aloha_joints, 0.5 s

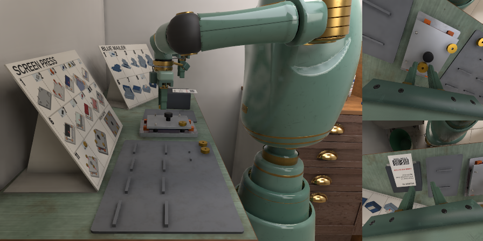R joints 75 72 -66 133 126 -119 92, 361 -299 162, 0 0 -100, -13 99 0, 40. L joints 90 7 -94 91 114 -103 129, 436 -31 93, -1 1 -100, -21 98 1, 26. Torso joints 302. Base. Camera 429 876 334, -6 -95 -31, -100 5 5
[1.569, 0.122, -1.646, 1.594, 1.983, -1.796, 2.258, 0.24, 1.300, 1.256, -1.143, 2.325, 2.196, -2.070, 1.602, 0.36, 0.302, 0.000, 0.000, 0.000]

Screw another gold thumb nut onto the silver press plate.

[1.571, -0.008, -1.662, 1.393, 1.981, -1.759, 2.549, 0.21, 1.301, 1.255, -1.143, 2.324, 2.196, -2.070, 1.602, 0.36, 0.302, 0.000, 0.000, 0.000]
